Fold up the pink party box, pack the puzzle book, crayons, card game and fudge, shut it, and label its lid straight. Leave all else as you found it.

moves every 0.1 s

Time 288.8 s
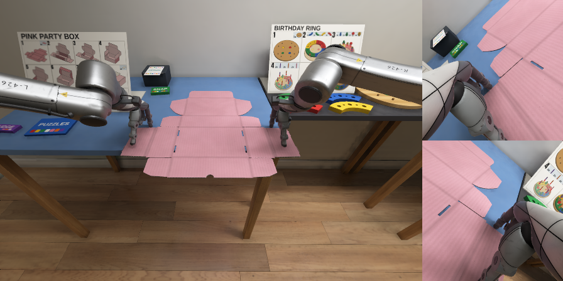C541 R558600372500600490500510600070t509490633i517605636m507547580r489543572e631543303 L443599374499600491483491402069t509510633i517397637m507453581r489457572e375516299 E500541

Li500499500
hold
hold
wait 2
Ri500500499 Li500499499
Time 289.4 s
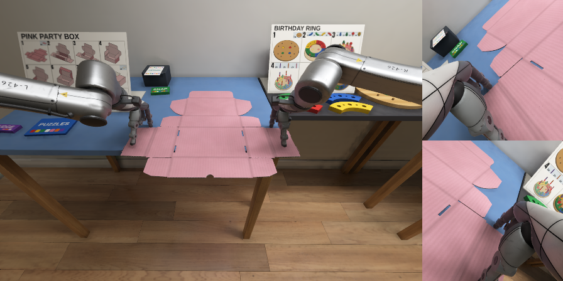C541 R558600372500600490500510600070t509490633i517605636m507547580r489543572e631543303 L443599374499600491483491402069t509510633i517397637m507453581r489457572e375516299 E500541

Li500498499
hold
Ri500499501
Ri500498501
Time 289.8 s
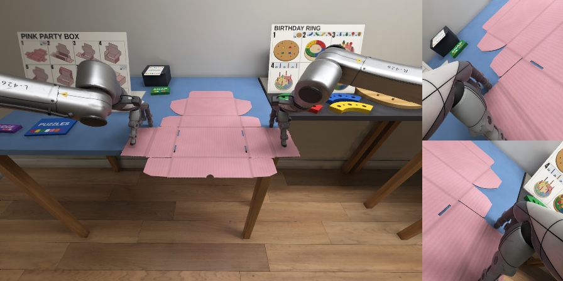C541 R557600372500600490500510600070t509490633i516606635m507547580r489543572e631543303 L443599374499600491483490402069t509510633i517397636m507453581r489457572e375516299 E500541

Ri500497501 Li500499500
Ri501497501 Li501500500
Ri501496501
Li501501500
Li500502501
Li500503501
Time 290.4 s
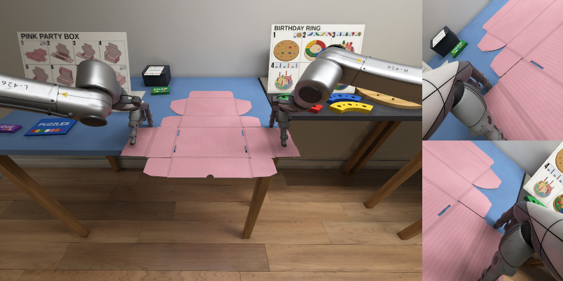C541 R558600372500600491500509600069t509490633i517605636m507547580r489543572e631543303 L443599374499600491483491402069t509510633i517397636m507453581r489457572e375516299 E500541

Li500502501
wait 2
Ri500496501
Li500501500
Li501500500
Li500499500
Ri501496501
hold
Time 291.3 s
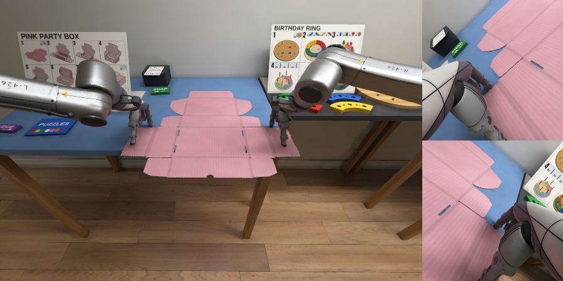C541 R558600372500600490500510600069t509490633i516605636m507547580r489543572e631543303 L443599374499600491483491402069t509510633i517397637m507453581r489457572e375516299 E500541

Li500498499
Ri501497501 Li500497499
hold
Li500497499
Ri500498500
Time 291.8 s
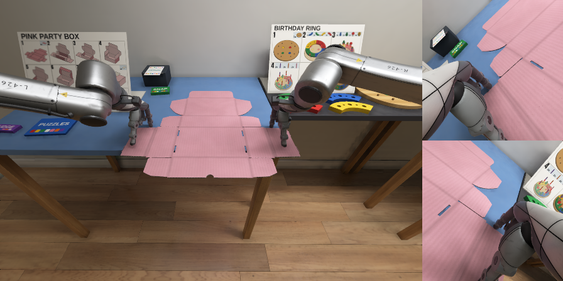C541 R558600372500600490500510600069t509490633i517605637m507547580r489543572e631543303 L443599374499600491483490402070t509510633i517396636m507453581r489457572e375516299 E500541

Ri500499500
Ri500500499
Li500499500
hold
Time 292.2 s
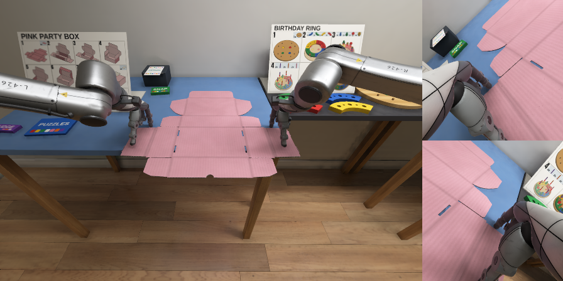C541 R558600372500600490500510600070t509490633i516606635m507547580r489543572e631543303 L443599374499600490483490402070t509510633i517396636m507453581r489457572e375516299 E500541

Li501500500
Ri501497501 Li500501500
Ri501496502
Ri501495502 Li500502501
hold
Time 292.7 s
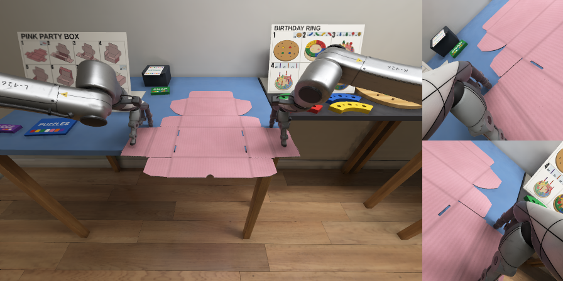C541 R558600372500600490500510600069t509490633i517605636m507547580r489543572e631543303 L443599374499600491483490402070t509510633i516396636m507453581r489457572e375516299 E500541

Li501503501
Ri500497500
Li501502500
Ri500498500
